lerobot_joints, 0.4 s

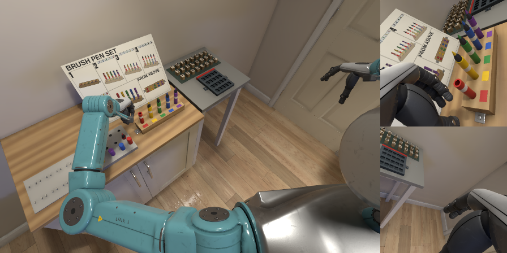R joints 70 49 -26 116 59 -110 39, 484 -297 302, 0 0 -100, 100 0 0, 96, tips 15 -12 123, 21 106 124, 4 106 125. L joints 38 65 -19 86 72 -66 -7, 528 482 126, 1 -1 -100, -98 18 -1, 25, tips 15 -27 124, 24 -67 126, 7 -67 125. Torso joints 340. Base. Camera 53 309 742, 56 -11 -82, -10 -99 6
{"right_j1.pos": 69.6, "right_j2.pos": 49.5, "right_j3.pos": -26.3, "right_j4.pos": 116.2, "right_j5.pos": 59.5, "right_j6.pos": -110.2, "right_j7.pos": 39.3, "right_grip.pos": 100, "right_thumb_x.pos": 15.0, "right_thumb_y.pos": -11.9, "right_thumb_z.pos": 123.1, "right_index_x.pos": 21.2, "right_index_y.pos": 105.6, "right_index_z.pos": 124.3, "right_middle_x.pos": 4.0, "right_middle_y.pos": 106.2, "right_middle_z.pos": 125.3, "left_j1.pos": 38.4, "left_j2.pos": 65.3, "left_j3.pos": -19.1, "left_j4.pos": 85.7, "left_j5.pos": 72.3, "left_j6.pos": -66.0, "left_j7.pos": -6.8, "left_grip.pos": 26, "left_thumb_x.pos": 14.8, "left_thumb_y.pos": -26.9, "left_thumb_z.pos": 124.2, "left_index_x.pos": 24.1, "left_index_y.pos": -66.5, "left_index_z.pos": 125.7, "left_middle_x.pos": 6.8, "left_middle_y.pos": -66.8, "left_middle_z.pos": 125.4, "t1.pos": 340.2, "forward.pos": 0.0, "left.pos": 0.0, "turn_left.pos": 0.0}

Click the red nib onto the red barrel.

{"right_j1.pos": 69.5, "right_j2.pos": 49.5, "right_j3.pos": -26.3, "right_j4.pos": 116.1, "right_j5.pos": 59.4, "right_j6.pos": -110.1, "right_j7.pos": 39.2, "right_grip.pos": 100, "right_thumb_x.pos": 15.0, "right_thumb_y.pos": -11.9, "right_thumb_z.pos": 123.1, "right_index_x.pos": 21.2, "right_index_y.pos": 105.6, "right_index_z.pos": 124.3, "right_middle_x.pos": 4.0, "right_middle_y.pos": 106.1, "right_middle_z.pos": 125.3, "left_j1.pos": 25.6, "left_j2.pos": 70.3, "left_j3.pos": -14.7, "left_j4.pos": 83.3, "left_j5.pos": 79.5, "left_j6.pos": -57.9, "left_j7.pos": -14.2, "left_grip.pos": 26, "left_thumb_x.pos": 14.9, "left_thumb_y.pos": -27.3, "left_thumb_z.pos": 124.2, "left_index_x.pos": 24.0, "left_index_y.pos": -66.4, "left_index_z.pos": 125.8, "left_middle_x.pos": 6.9, "left_middle_y.pos": -66.5, "left_middle_z.pos": 125.4, "t1.pos": 340.2, "forward.pos": 0.1, "left.pos": -0.1, "turn_left.pos": 0.0}
